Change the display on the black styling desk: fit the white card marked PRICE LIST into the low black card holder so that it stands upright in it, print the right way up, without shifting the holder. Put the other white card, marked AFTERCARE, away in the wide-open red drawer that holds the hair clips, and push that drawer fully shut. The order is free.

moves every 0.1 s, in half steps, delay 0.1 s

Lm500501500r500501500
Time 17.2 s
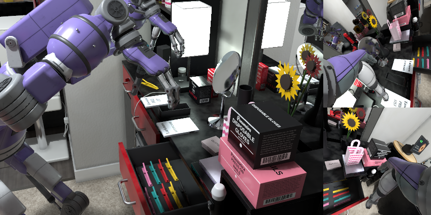C528 R497595441500600500589500455096t515488623i521606624m504606625r487607622e427581405 L505604553500600500411500545096t515512623i521394624m504394625r487393622e453611604

R498502504502502501500t500506501i500494501m500494500r500494500 L498502499500502500500t500494501i500506501m500506500r500506500
R498504510503506499500t500511501i500489501m500488500r500488500 L496502500502506501500t500489501i500511501m500512500r500512500
R495508522504514500500t500511501i500488501m500488500r500488500 L490506502504514500500t500489501i500512501m500512500r500512500
R492512534509522499500t500512500i500488500m500488500r500488500e503484514 L484510506507522499500t500488500i500512500m500512500r500512500
R489516545513528499500t500512500i500489500m500488500r500488500e503480519 L479514508509530499500t500488500i500511500m500512500r500512500
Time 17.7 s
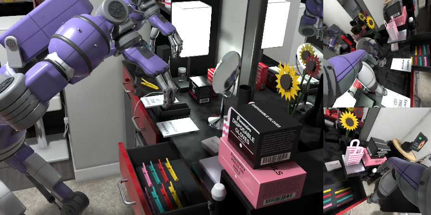C528 R496596445501600504585502447077t515500624i521592626m504593625r488593622e428580407 L503606554500600503415499553077t515500624i521408626m504407625r488407622e453613604

R489518552516532498500t500512500i500489500m500488500r500488500e504480521 L475514507511534500500t500488500i500511500m500512500r500512500
R487522555516534498500t500513500i500489500m500488500r500488500e504472528 L473516506512536498500t500487500i500511500m500512500r500512500
R488524554515534500500t500511500i500488500m500488500r500488500e503470529 L473518506512536498500t500489500i500512500m500512500r500512500
R487524551515534500500t500510500i500488500m500488500r500488500e510486528 L473520508511536500500t500490500i500512500m500512500r500512500
R489524552518536499500t500509500i500494500m500493500r500495500e516498529 L475520507511536500500t500491500i500506500m500507500r500505500
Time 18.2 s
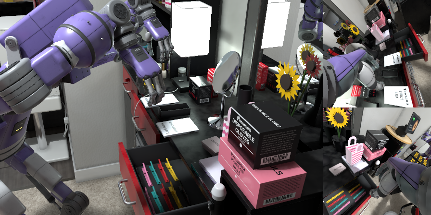C528 R493602459505598517565510425041t515518624i521574626m504574625r488574622e429575414 L496610556504599512436493577041t515482624i521426626m504426625r488426622e453619603

R489528552518536499500t500507500i500494500m500495500r500495500e514494530 L475522507511536500500t500492500i500506500m500505500r500505500
R490528550516534498500t500503500m500497500r500497500e509488530 L475522507511536500500t500497500m500503500r500503500e490512502
R490528548516534498500t500499500i500498500m500499500e512494529 L475522507511536500500t500501500i500502500m500501500
R492528544516536498500t501508498i500494499m500496499 L475524507513536499500t500492498i500506499m500504499e490510504
R492532544515536500500t500502500i500499500m500499500 L478524506513536499500t500498500i500501500m500501500e486508507
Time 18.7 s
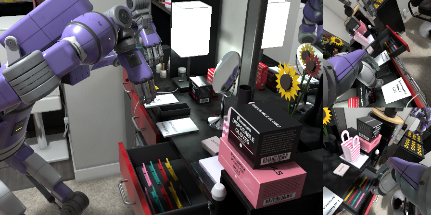C528 R491610474515594530534523409025t515527624i521566625m504568625r488569622e432574421 L489617559511597521468483593025t515473624i521434625m504433625r488431622e451624603

R492532544515534500500t500507499i500496499m500498500 L479526504511536500500t500494499i500504499m500502500e481504509
R493534543516534498500t499498501i500502500m500501500 L478526506511536500500t500503501i500498500m500499500e481506509
R493536543518534499500i500502500e516512524 L478526506511536500500i500498500m500499500e481504509
R495538543518536499500e508496527 L480528507511536500500e478504510
R495538542518536499500e504486528 L481530505511536500500t500501500e478502510
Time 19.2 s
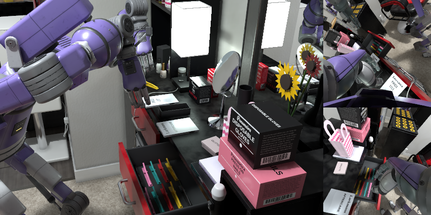C528 R489618484526590536508535407026t515527624i521567625m504568625r488569622e436576428 L484623560519595525497475597027t515474624i521433625m504432625r488431622e446625606

R496540540516536498500t500499500e506498527 L480530507511536500500e480504507
R496540535515534500500 L481530505511536500500e479502508
R498540536515534500500 L482532506512536498500e476504510
R498542536518534499500 L482532506512536498500e480504507
R498544536518536499500 L482534506511536500500e482508506
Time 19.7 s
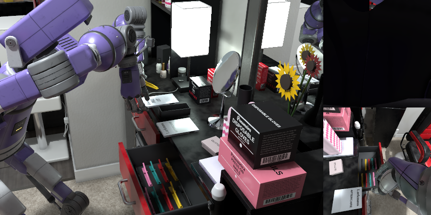C528 R489629495539584539480549415027t515526625i521567625m504568625r488569622e439579435 L480631562529592527528465589027t515474624i521433625m504432625r488431622e440627608

R499544532516534498500 L483534504511536500500e480504507
R502544531516534498500 L485534505512536498500e480502507
R501546533516534498500 L485536505512536498500e481504505
R499548532515536500500 L484538506511536500500e481506503
R500550530515534500500 L487536505511536500500e477502508
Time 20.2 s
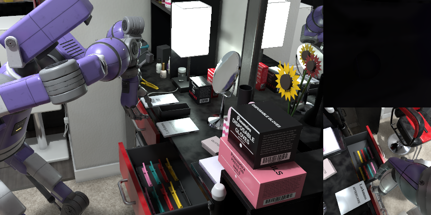C528 R490641503552578536455560434027t515526625i521567625m504568625r488569622e443586440 L476641563538589526555456571027t515474624i521433625m504432625r488431622e435628609

R502550527516534498500 L489538506511536500500e475494509
R504552526518534499500 L490542504512536498500e472488510
R505554524518534499500e515556506 L491546505512536498500e472484510
R507556518516534498500e514560504 L498548506511536500500e480484507
R507554514514532497500e510554502 L503548503511534500500e484484506
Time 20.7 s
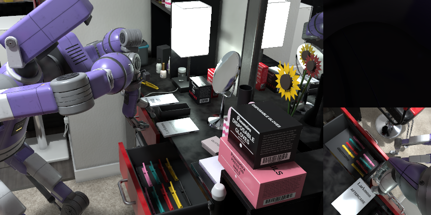C528 R491655510563572528439569461027t515526625i521567625m504568625r488569622e447598443 L474652564546586520574449544027t515474624i521432625m504432625r488431622e428625612

R508548508513528499500e507554499 L505548504509530499500e487480505
R505540504511522500500e503548497 L505540504507522499500e491484505
R506526502507514499500e502530496 L506526502504514500500e497492503
R504514502504508500500 L504514502503508499500
hold
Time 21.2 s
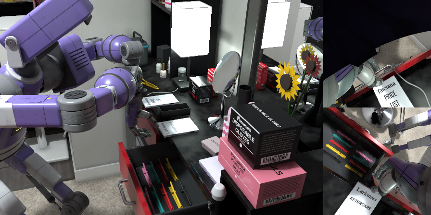C528 R493664511568569523434572478027t515526625i521567625m504568625r488569622e448607442 L475661565550585517580447527027t515474624i521432625m504432625r488431622e426622613

hold
hold
Re500512500
Re501534498
Re500550500
Re498556504
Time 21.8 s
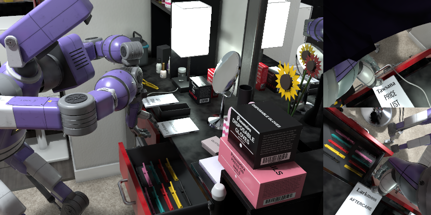C528 R493664511568570523434572478027t515526625i521567625m504568625r488569622e448613442 L475661565550585517580447527027t515474624i521432625m504432625r488431622e426622613

R504500502e498544510 L504502500501502498500
R513500505 L510508502503502493500
R527500509 L520514504504500486500
R538500512 L529516508506500481500
R540502513 L533514510508500477500
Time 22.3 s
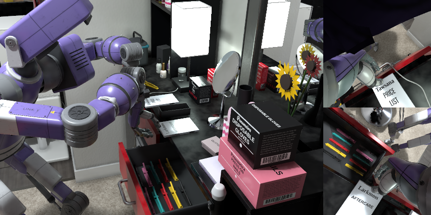C528 R497664512568570523434572478027t515526625i521568625m504568625r488569622e448618447 L479663565556581518577441525027t515474624i521432625m504432625r488431622e426622613

R535500510 L531508509507500479500
R527500507 L525502508505500483500
R519500506 L517500505503500488500
R511500505 L509500504501500492500
hold
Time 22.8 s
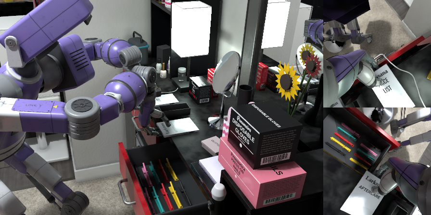C528 R504664514568570523434572478027t515526625i521568625m504568625r488569622e448617452 L486664568568570522567429522027t515474624i521432625m504432625r488431622e424623613

L502500501
hold
hold
Rt500506500i500496500m500496500r500495500 Lt500495500i500504500m500505500r500505500
hold
Ri500495500m500496500r500495500 Li500504500m500505500r500505500
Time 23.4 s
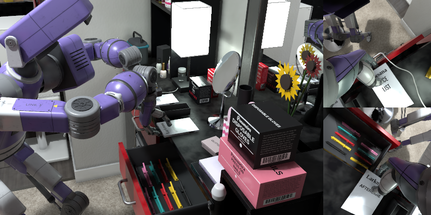C528 R505664514568570523434572478023t515528625i521566625m504566625r488566622e448617452 L486664568569569522566428522023t515472624i521434625m504434625r488434622e424623613

Rt500505500i500495500m500496500r500494500 Lt500496500i500505500m500505500r500505500
Rt500505500i500495500m500496500 Lt500496500m500505500r500505500
Rt500500499i500495500m500496500r500497500 Lt500496500i500505500m500505500r500506500
R500496500501500498500t500500499i500501500m500496500r500500499 L500496500t500501500i500501500m500505500r500500499
R500488500502500494500m500496500 L502488501m500505500
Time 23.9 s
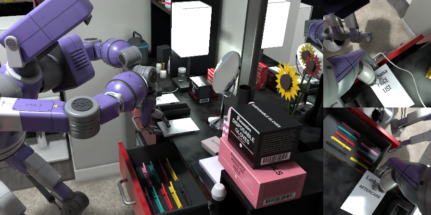C528 R505664514568569523434572478015t515531625i521560626m504560625r487561622e448617452 L486664568569569522566428522014t515469625i521440626m504441625r487440622e424623613

R500478500503500488500m500496500e500480478 L504476502t500495498i500502499m500501499r500502499
R498464499506500481500m500495500e503462468 L508460501t501486496i500507498m500501498r500501500
R493450495508500477500m500495500e500448459 L514442504t502479494i499510497m500503498
R489436491507500479500m500495500e496448457 L521426507t502481494i499510497m500506498r500502499
R485434479505500483500t500503499i500497499m500499499e493446456 L525418508t501485495m500507497
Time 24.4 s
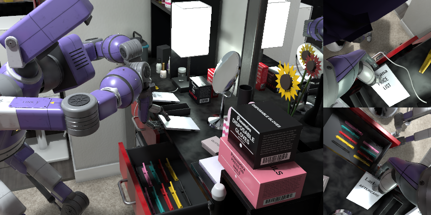C528 R504654514578557526446582482012t515531624i521562626m504554626r487562621e448608443 L488653568569569522566428522005t515462623i521443625m504442625r487440621e429622612

R481440462505500489500t501511497i500493498m500498498r500499500e487446443 L527414507499498502500i500511496m501508496
R477458440502500494500t502518495i499489497m500497498r500498500e483458432 L528422501497492503500i500511496
R474478424500500500500t502517495i499490497m500495498e478476423 L527438494491484505500
R470490411t501514495m501494497r500498499e473494415 L524452489489476506500t501487495m500505498
R469496409498500504500t501514495i500490496m501492496r500498499e468502412 L520464483485472509500
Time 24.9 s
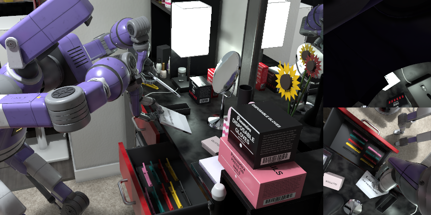C528 R498643500582551527452586484003t516538623i520558625m504554625r487560621e443599425 L495634569565573524566431530000t515460623i521446624m505446624r487442620e442615609

R469502409499500506500e465506418 L518470477483470510500
R471504416499500508500t500514495e462502425 L520470478481468509500
R470512427496500509500i499491497 L519472480481468509500
R474516439495500513500 L519472480481468509500
R479522452495500513500 L520474478481468509500
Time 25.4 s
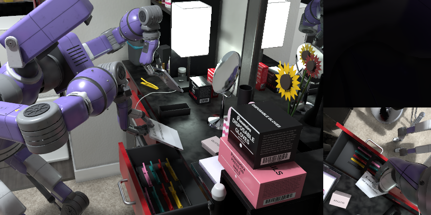C528 R490644478578556526447583482003t515537623i521557624m504553625r487558620e434600407 L500626564550582527559445559002t516462623i521445624m504445624r487442620e450609605

R487516469498500510500 L520474478481470509500
R491510481498500506500 L519476480481470509500
L519480480481470509500
L519486480481468509500
L520492478481470509500
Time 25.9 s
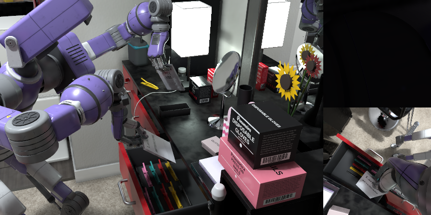C528 R487647472575561525442579480003t515537623i520557625m504553625r487558620e432601404 L504620558535591524544462582003t516462623i521444625m504445625r487442620e455606602

L522496479480468511500
L522496479482470512500
L522496479483470510500
L520496478481470509500
L519496480481468509500
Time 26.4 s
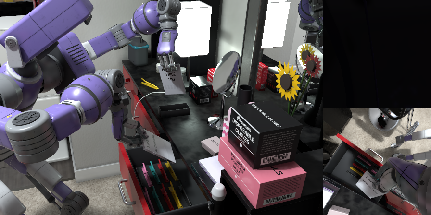C528 R487647472575561525442579480003t515537623i520557625m504553625r487558620e432601404 L509619552519597516521481596003t516462623i521444625m504445625r487442620e457604601

L519496480481468509500
L519498480481470509500
L519500482481470509500
L514504488481468509500
L509510495481470509500t500485495i499511496
